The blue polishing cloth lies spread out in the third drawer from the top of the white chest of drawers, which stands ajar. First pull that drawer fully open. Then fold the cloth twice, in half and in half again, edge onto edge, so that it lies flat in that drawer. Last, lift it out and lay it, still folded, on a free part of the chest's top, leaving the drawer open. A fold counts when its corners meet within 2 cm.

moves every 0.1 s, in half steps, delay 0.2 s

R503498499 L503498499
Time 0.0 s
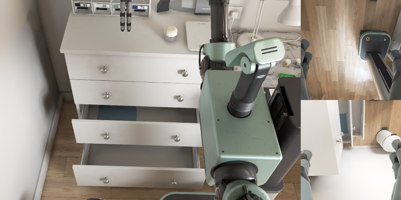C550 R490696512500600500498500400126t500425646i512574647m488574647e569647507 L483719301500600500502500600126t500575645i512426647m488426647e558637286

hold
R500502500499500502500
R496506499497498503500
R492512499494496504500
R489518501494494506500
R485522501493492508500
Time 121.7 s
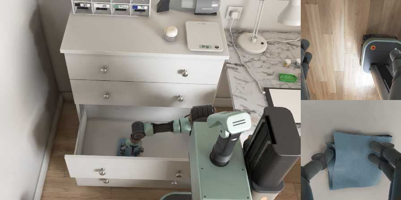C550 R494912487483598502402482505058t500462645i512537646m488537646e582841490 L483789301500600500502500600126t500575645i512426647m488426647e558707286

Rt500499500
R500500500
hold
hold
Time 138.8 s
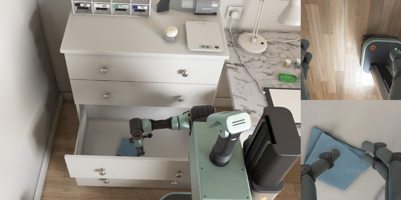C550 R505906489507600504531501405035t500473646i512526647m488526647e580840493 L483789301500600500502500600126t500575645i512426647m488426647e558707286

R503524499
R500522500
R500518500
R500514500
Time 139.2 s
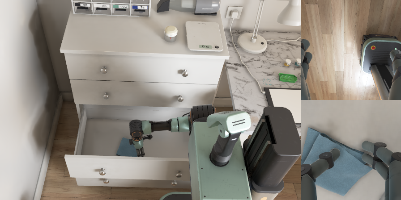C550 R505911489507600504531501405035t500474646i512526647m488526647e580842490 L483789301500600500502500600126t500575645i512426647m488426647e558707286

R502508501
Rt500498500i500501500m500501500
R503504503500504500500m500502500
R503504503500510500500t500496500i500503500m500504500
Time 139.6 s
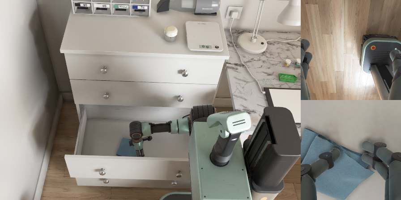C550 R505913489507600504531502405035t500474646i512526647m488525647e580842489 L483789301500600500502500600126t500575645i512426647m488426647e558707286

R505504504500512500500t500495500m500504500
R504504506498512499500t500493500i500504500m500506500
R504504506498512499500m500506500
R504504506500512500500t500492501i500504500m500507501
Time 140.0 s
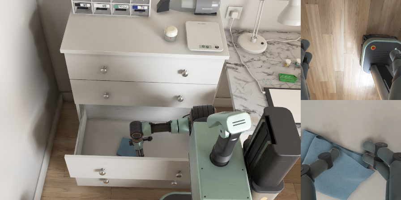C550 R505913490506600503525502403040t500471645i512528647m488528646e580842490 L483789301500600500502500600126t500575645i512426647m488426647e558707286

R505502504500510500500t500493501m500507501
R505502504501510498500t500491501i500504500m500509501
R505504504499510497500t500492501
R505504504498508499500m500508501
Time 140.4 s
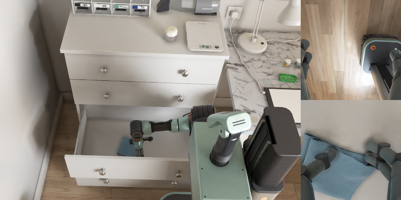C550 R506913491507600503517501402049t500466645i512532647m488532646e580841491 L483789301500600500502500600126t500575645i512426647m488426647e558707286

R505504504500506500500
hold
Rt500499500i500499500m500501500
Rt500501500m500499500
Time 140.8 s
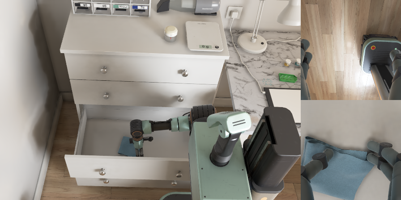C550 R506913491507600502512501401056t500462646i512534647m488535646e580841492 L483789301500600500502500600126t500575645i512426647m488426647e558707286

R504502501t500502500
R504492501
R503480499
R501470498i500499500m500499500
R501468498
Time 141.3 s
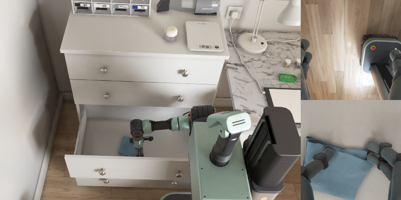C550 R506911491507600502512501401053t500464646i512533647m488534646e580840493 L483789301500600500502500600126t500575645i512426647m488426647e558707286

R499476497499508502500t500499500i500501500m500501500
R497482495498516506500t500495500i500506500m500506500
R496482492497522508500t500492500i500510500m500509500
R496482488497524508500
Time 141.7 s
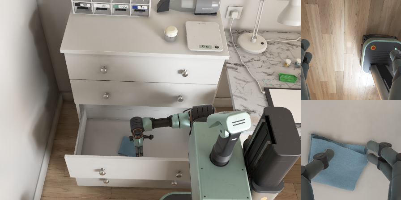C550 R506906491506600501506501400056t500463646i512535647m488535646e581837496 L483789301500600500502500600126t500575645i512426647m488426647e558707286

R496486492497522508500
R498490493498516506500
R499494496499508502500
hold
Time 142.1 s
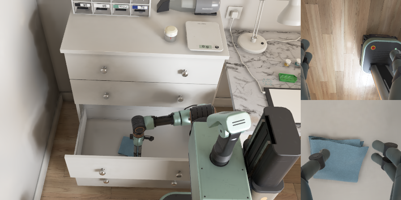C550 R505903489500600499491499400069t500456646i512543647m488542646e583835499 L483789301500600500502500600126t500575645i512426647m488426647e558707286

hold
hold
R499500502500492500500t500508500i500492500m500491500
R501502504500484500500t500512500i500488500m500488500
R501506504501476498500t500512500i500488500m500488500
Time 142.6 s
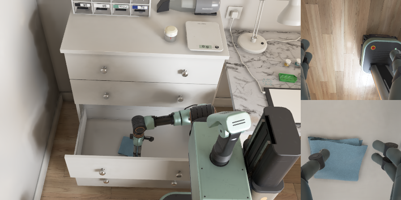C550 R505903488501600499489499401070t500456646i512543647m488543646e583835499 L483789301500600500502500600126t500575645i512426647m488426647e558707286

R503508505503468497500t500512500i500488500m500488500
R503510505504464495500t500511500i500488500m500489500
R503510505502464494500t500501500i500498500m500499500
R501508504501464496500t500503500i500497500m500498500
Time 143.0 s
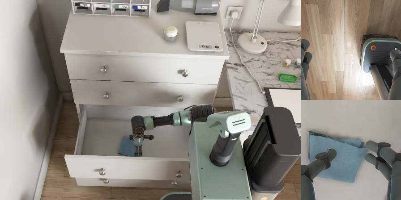C550 R505904489502600500507500400044t500469646i512530647m488530646e582836497 L483789301500600500502500600126t500575645i512426647m488426647e558707286

R501508504503464497500
R503508505503466497500
R503508505501470496500m500499500
R501508503501480498500t500501500i500498500
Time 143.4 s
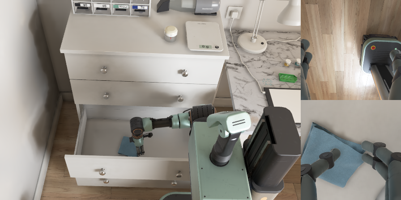C550 R505907491505600503534501406033t500475646i512524647m488525646e581839495 L483789301500600500502500600126t500575645i512426647m488426647e558707286

R502510501501490498500t500502500m500497500
R501514503m500499500
R499518502502498501500t500501500m500498500
R500518500
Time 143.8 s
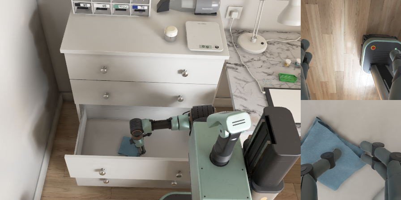C550 R505909491507600504548501412029t500477646i512522647m488524646e580840493 L483789301500600500502500600126t500575645i512426647m488426647e558707286

R501516498
R502510501
hold
R502504501
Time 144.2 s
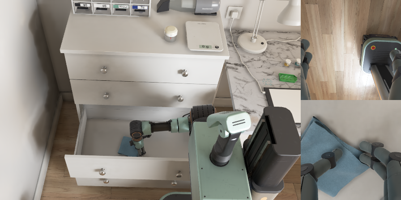C550 R505913491506600505549502413027t500478645i512522647m488522646e580842490 L483789301500600500502500600126t500575645i512426647m488426647e558707286

hold
Rt500498500i500501500m500502501
R502504501498508499500t500497500
R503504503498514499500t500495500i500503500m500504501
R504504506500516500500t500495500m500505501
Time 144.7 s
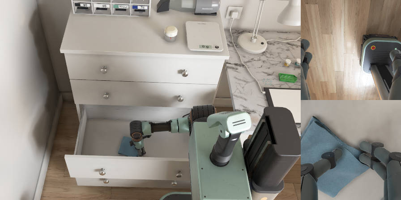C550 R505913491506600505547501412028t500477645i512522647m488522646e579842490 L483789301500600500502500600126t500575645i512426647m488426647e558707286

R504504506500514500500t500493501i500504500m500506502
R504504506500514500500m500506502
R504504506500514500500t500493501i500503500m500508502
R504504506500514500500m500508501
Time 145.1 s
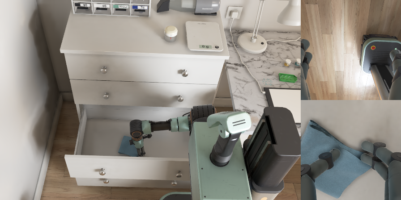C550 R505913492507600504538501408036t500472645i512526647m488525647e579841492 L483789301500600500502500600126t500575645i512426647m488426647e558707286

R504504506500512500500t500494500i500503500m500509501
R505504504500512500500t500495500m500508501
R505504504500510500500m500508501
R504504501501506498500
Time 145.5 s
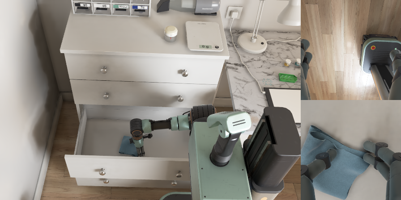C550 R505913493506600503531501405045t500467646i512528647m488529647e580840493 L483789301500600500502500600126t500575645i512426647m488426647e558707286

Rt500499500
Ri500498499m500501500
Rt500501500m500499500
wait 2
R503494503i500501500
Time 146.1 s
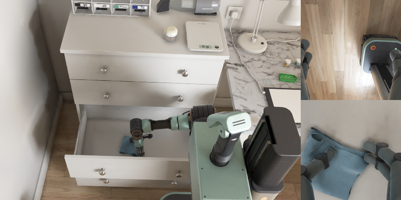C550 R506913493507600503527501404046t500466645i512528646m488530646e579840493 L483789301500600500502500600126t500575645i512426647m488426647e558707286

R503484503t500499500i500503500m500502500
R499478502t500490500i500514500m500512500
R498476499499502502500t500487500i500517500m500516500
R498482499499508502500
R499486497499514504500
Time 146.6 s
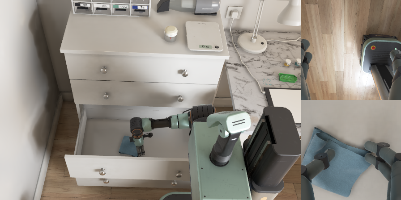C550 R506910494507600503527501404052t500464645i512532646m488533646e580839495 L483789301500600500502500600126t500575645i512426647m488426647e558707286

R495488496498522506500i500503500
R492486493498528506500
R490486492498528506500
R492486493498526506500
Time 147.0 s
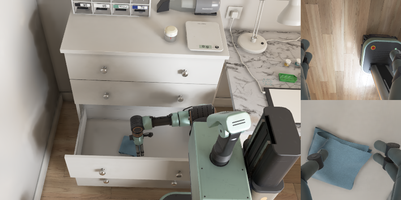C550 R505907493505600501517500401075t500454645i512545646m488545646e580837497 L483789301500600500502500600126t500575645i512426647m488426647e558707286

R495490496498520506500
R497492497499514504500
R499496497499508502500
R498498499
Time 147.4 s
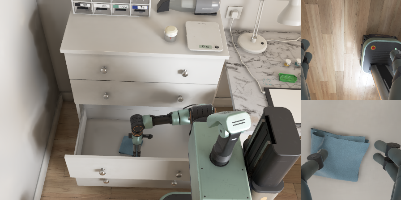C550 R503905492500600499497499400075t500453645i512546646m488546646e581835499 L483789301500600500502500600126t500575645i512426647m488426647e558707286

hold
hold
R506504506501492498500t500501500i500499500m500499500
R512508515502484494500
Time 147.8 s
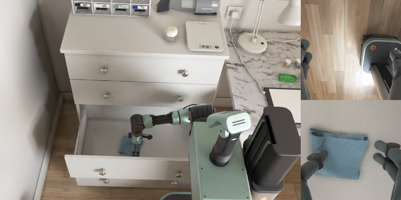C550 R502905492500600499494499400075t500453645i512546646m488546646e581835499 L483789301500600500502500600126t500575645i512426647m488426647e558707286

R518512521501480492500t500502500i500498500m500498500
R518514521501478492500
R515516518503482492500
R508514509501490496500
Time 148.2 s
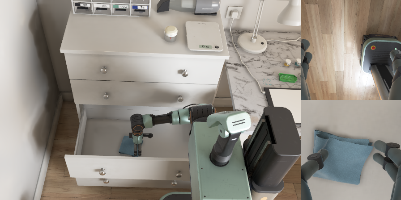C550 R505907495505600500506500400073t500455645i512544646m488544646e581835500 L483789301500600500502500600126t500575645i512426647m488426647e558707286

R503514503
R504518501
R502518501
R500516500
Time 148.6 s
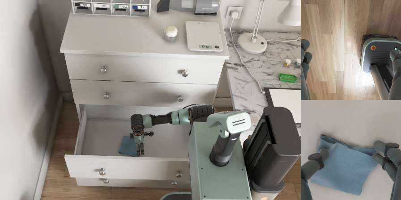C550 R507910497507600501513500401072t500455645i512544646m488544646e580836498 L483789301500600500502500600126t500575645i512426647m488426647e558707286

R500510500
hold
hold
Rm500499501
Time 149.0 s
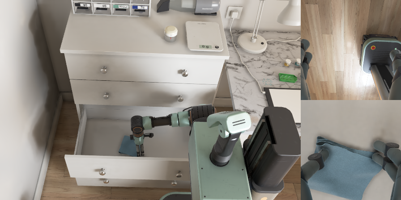C550 R507913497507600501513500401072t500455645i512544646m488544646e580837497 L483789301500600500502500600126t500575645i512426647m488426647e558707286

Rt500498500i500501500m500501501
R503502503500502500500m500502501
R503504505500504500500t500496500i500503500m500504501
R504504506500506500500t500496500m500504500
R504504506t500494500i500504500m500505500
R504504506501504498500t500493500m500506500
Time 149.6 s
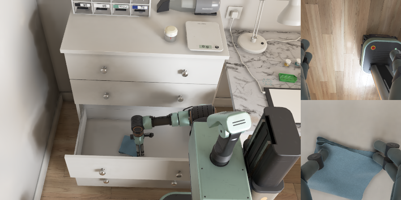C550 R507913497507600500511499401075t500454645i512545646m488545647e580837498 L483789301500600500502500600126t500575645i512426647m488426647e558707286

R504504506501506498500t500493500i500503500m500506500
R504504506500506500500t500492500i500504500m500508500
R504504506
R503504503498502499500
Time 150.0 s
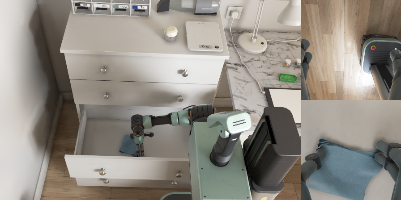C550 R507913498507600500508499400084t500448645i512549646m488550646e580836498 L483789301500600500502500600126t500575645i512426647m488426647e558707286

Rm500505500
hold
Rt500499500
Rm500504500
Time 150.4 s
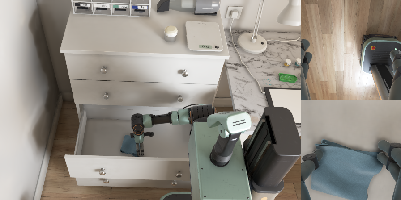C550 R507913499507600499507499400090t500445645i512551646m488553647e580836499 L483789301500600500502500600126t500575645i512426647m488426647e558707286

hold
R504502499t500497500i500503500m500506500
R504492499
R504482501i500502500
R499476502502502501500t500499500m500501500
R496474499501506503500t500502500m500497500
R491476495499514502500m500496500
